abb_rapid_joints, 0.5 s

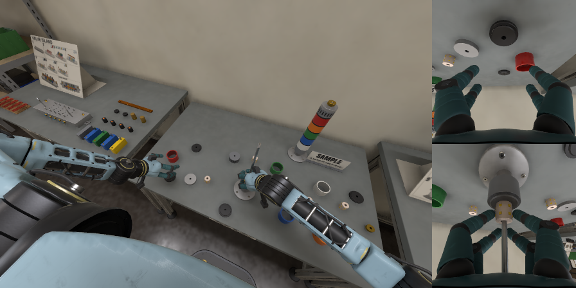R joints 37 25 -73 102 22 -56 -56, 463 46 109, 47 42 -78, -67 75 0, 27, tips 18 -22 131, 19 21 130, -19 9 130, -19 -9 130. L joints 2 96 -60 120 -28 -21 20, 380 384 96, 66 -12 -74, 17 98 0, 80, tips 18 49 131, 19 -48 131, -19 -48 131, -19 48 131. Torso joints 756. Base. Camera 122 33 710, 57 26 -78, 41 -91 0
T_ROB_R: MoveAbsJ [37.0,24.7,-73.3,101.6,21.7,-56.1,-55.9], vmax, fine, tool0;
T_ROB_R: g_MoveTo 26.8;
T_ROB_R: Set_thumb [18.4,-21.7,130.6];
T_ROB_R: Set_index [18.6,21.3,130.4];
T_ROB_R: Set_middle [-18.6,9.4,130.5];
T_ROB_R: Set_ring [-18.6,-9.4,130.5];
T_ROB_L: MoveAbsJ [2.0,95.6,-59.7,119.9,-27.6,-21.1,20.2], vmax, fine, tool0;
T_ROB_L: g_MoveTo 80.3;
T_ROB_L: Set_thumb [18.3,48.6,131.1];
T_ROB_L: Set_index [18.6,-48.0,131.2];
T_ROB_L: Set_middle [-18.6,-48.5,131.0];
T_ROB_L: Set_ring [-18.6,48.5,131.1];
Set_torso [755.9];
Set_base [0.0,0.0,0.0];

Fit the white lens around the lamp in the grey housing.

T_ROB_R: g_MoveTo 79.7;
T_ROB_R: Set_thumb [18.4,-48.7,130.9];
T_ROB_R: Set_index [18.6,47.8,131.3];
T_ROB_R: Set_middle [-18.6,48.0,131.0];
T_ROB_R: Set_ring [-18.6,-48.0,131.0];
T_ROB_L: g_MoveTo 80.8;
T_ROB_L: Set_index [18.6,-48.3,131.5];
T_ROB_L: Set_middle [-18.6,-48.1,131.0];
T_ROB_L: Set_ring [-18.6,48.1,131.2];
Set_base [0.0,-0.1,0.0];
